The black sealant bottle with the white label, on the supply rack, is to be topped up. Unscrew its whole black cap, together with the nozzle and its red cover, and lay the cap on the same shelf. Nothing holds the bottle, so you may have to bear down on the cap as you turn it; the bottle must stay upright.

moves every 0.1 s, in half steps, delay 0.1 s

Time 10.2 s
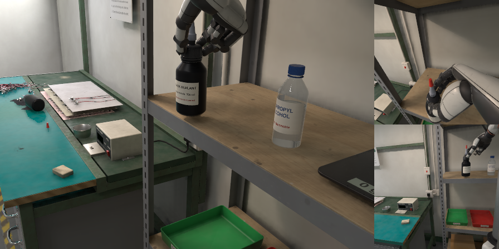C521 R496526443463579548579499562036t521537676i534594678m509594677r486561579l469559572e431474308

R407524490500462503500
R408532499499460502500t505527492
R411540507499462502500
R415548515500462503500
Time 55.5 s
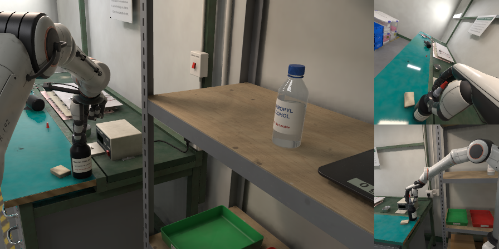C521 R412612523486599507472489595031t527541676i533594677m508594677r486560579l469559572e436519391

R499554486494492495500
hold
hold
R497556487494484492500
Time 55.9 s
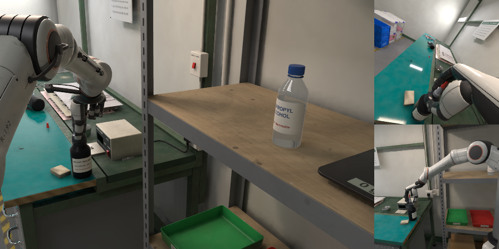C521 R412612523486599508470489595031t528541676i533594677m508593677r486560579l469559572e436519391

R497556487496472489500
R499558486494478492500
hold
hold
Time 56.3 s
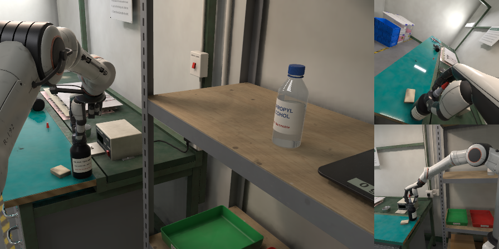C521 R412612523488599507459489590031t529541676i533595677m508593677r486560579l469559572e437522392

R499558486495484493500
R500558487495472491500
R500558487494478492500
R500558487
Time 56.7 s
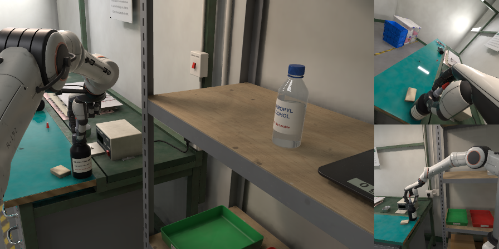C521 R412612523490599507448489585031t528541676i533595677m508593677r486560579l469559572e438526394

hold
hold
R500558487495486493500
R500558487496474492500
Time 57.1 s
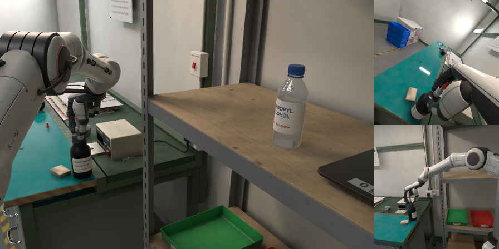C521 R412612523490599507444489582032t527541675i533595677m508594677r486560579l469559572e439527395

R502558488494480492500
R502558488
hold
hold
